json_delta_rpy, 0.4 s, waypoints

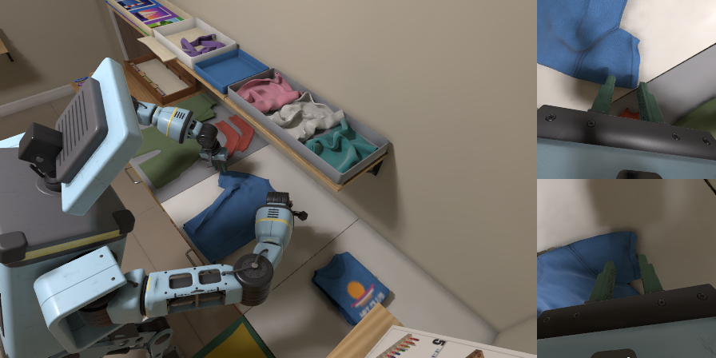R 630 -227 824, 17 3 -98, -59 -80 -13, 34. L 623 171 832, 17 -3 -98, -59 80 -13, 34. Base. Camera 164 -658 1831, 44 49 -75, 77 -64 3

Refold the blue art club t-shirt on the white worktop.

{"right": {"position": {"x": -11.7, "y": 4.1, "z": -50.9}, "rotation": {"roll": 0.0, "pitch": 1.8, "yaw": 1.8}}, "left": {"position": {"x": -7.4, "y": 1.4, "z": -59.6}, "rotation": {"roll": -2.1, "pitch": 2.5, "yaw": 10.9}}}
